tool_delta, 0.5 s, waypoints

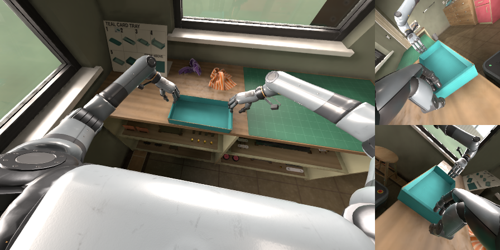R 272 560 418, -6 100 2, -98 -6 20, 31, tips 17 23 124, 26 70 125, 6 71 125, -15 71 121. L -98 558 491, 5 100 -1, -98 5 20, 25, tips 16 -26 124, 25 -68 125, 6 -68 125, -14 -68 121. Base. Head 10 60. Camera 1424, 0 87 50, 100 0 0

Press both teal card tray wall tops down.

R483469502501500500499t500500500i500502501m500495499r500500500 L483470504500500500501t500499500i500500500m500496502r500500500 B500500500 E499500
